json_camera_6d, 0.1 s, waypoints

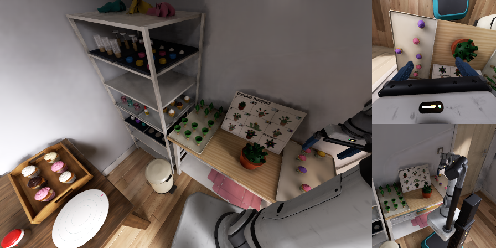R 544 108 492, 0 68 73, -94 -25 23, 110. Base. Camera 755, 0 -68 -74
{"arm": {"position": [0.544, 0.108, 0.492], "rotation": [-0.343, 0.690, -0.637, -0.939, -0.253, 0.233], "gripper": 0.110}, "base": [0.000, 0.000, 0.000]}

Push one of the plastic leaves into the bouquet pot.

{"arm": {"position": [0.544, 0.126, 0.511], "rotation": [-0.343, 0.691, -0.636, -0.939, -0.252, 0.233], "gripper": 0.110}, "base": [0.000, 0.000, 0.000]}
